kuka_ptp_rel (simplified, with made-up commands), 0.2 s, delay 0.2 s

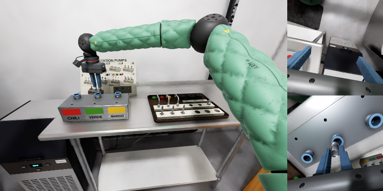R joints 118 7 -104 83 -61 84 -91, 754 191 1108, 0 0 -100, 31 95 0, 20. L joints 18 113 6 122 122 -98 31, 485 515 1200, 0 0 -100, 0 100 0, 110. Torso joints 556. Base. Head -6 27. Camera 151 -3 1344, 88 -10 -46, -10 -99 1

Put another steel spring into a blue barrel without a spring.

R: PTP_REL {A1 -0.02, A2 -0.14, A3 0.03, A4 -0.14, A5 0.01, A6 0.03, A7 0.01}
R: GRIP(0.4)
